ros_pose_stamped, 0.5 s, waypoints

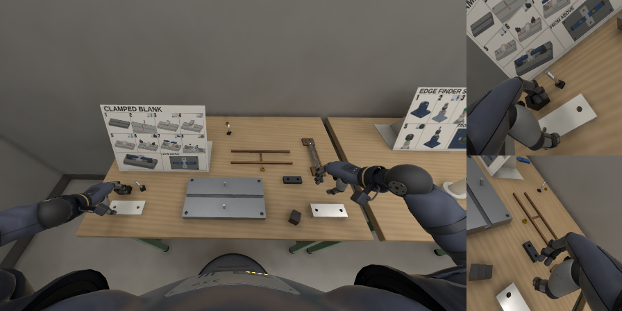R 375 -315 165, -1 1 -100, 90 44 0, 27, tips 15 26 125, 24 68 125, 7 68 125, -10 40 66, -21 39 59. L 369 433 68, 1 0 -100, -100 3 -1, 66, tips 15 -7 124, 24 -87 125, 6 -87 125, -10 -40 66, -22 -39 60. Base. Camera 124 -1 683, 59 -1 -80, -1 -100 0
right_pose: {position: {x: 0.3746, y: -0.3149, z: 0.1654}, orientation: {x: -0.531, y: -0.847, z: -0.004, w: 0.007}}
right_gripper: {position: 0.0272}
right_thumb: {thumb_x: 0.0148, thumb_y: 0.0258, thumb_z: 0.1245}
right_index: {index_x: 0.0238, index_y: 0.0680, index_z: 0.1254}
right_middle: {middle_x: 0.0066, middle_y: 0.0680, middle_z: 0.1251}
right_ring: {ring_x: -0.0100, ring_y: 0.0401, ring_z: 0.0660}
right_little: {little_x: -0.0212, little_y: 0.0391, little_z: 0.0593}
left_pose: {position: {x: 0.3689, y: 0.4326, z: 0.0676}, orientation: {x: -0.697, y: 0.717, z: -0.002, w: 0.004}}
left_gripper: {position: 0.0657}
left_thumb: {thumb_x: 0.0150, thumb_y: -0.0066, thumb_z: 0.1243}
left_index: {index_x: 0.0238, index_y: -0.0870, index_z: 0.1253}
left_middle: {middle_x: 0.0058, middle_y: -0.0874, middle_z: 0.1253}
left_ring: {ring_x: -0.0101, ring_y: -0.0405, ring_z: 0.0658}
left_little: {little_x: -0.0216, little_y: -0.0390, little_z: 0.0597}
base: {forward: 0.0000, left: 0.0000, turn_left: 0.000}

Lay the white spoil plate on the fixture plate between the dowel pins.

right_pose: {position: {x: 0.3489, y: -0.4305, z: 0.1901}, orientation: {x: -0.643, y: -0.766, z: -0.002, w: 0.004}}
right_gripper: {position: 0.0271}
right_thumb: {thumb_x: 0.0149, thumb_y: 0.0252, thumb_z: 0.1245}
right_index: {index_x: 0.0237, index_y: 0.0687, index_z: 0.1254}
right_middle: {middle_x: 0.0066, middle_y: 0.0679, middle_z: 0.1251}
right_ring: {ring_x: -0.0101, ring_y: 0.0403, ring_z: 0.0655}
right_little: {little_x: -0.0209, little_y: 0.0390, little_z: 0.0593}
left_pose: {position: {x: 0.3688, y: 0.4325, z: 0.0676}, orientation: {x: -0.697, y: 0.717, z: -0.001, w: 0.004}}
left_gripper: {position: 0.0655}
left_thumb: {thumb_x: 0.0151, thumb_y: -0.0064, thumb_z: 0.1243}
left_index: {index_x: 0.0238, index_y: -0.0868, index_z: 0.1253}
left_middle: {middle_x: 0.0058, middle_y: -0.0872, middle_z: 0.1253}
left_little: {little_x: -0.0216, little_y: -0.0391, little_z: 0.0601}
